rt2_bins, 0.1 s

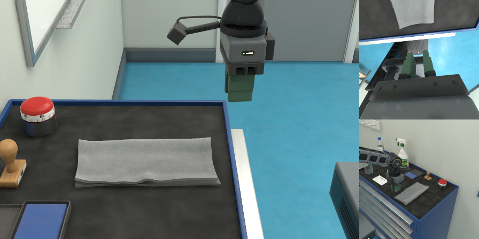R 147 392 1037, 0 0 -100, 100 8 0, 20. Camera -554 487 1424, 84 0 -54, 0 -100 0

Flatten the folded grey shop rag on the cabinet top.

1 128 128 128 128 128 128 202
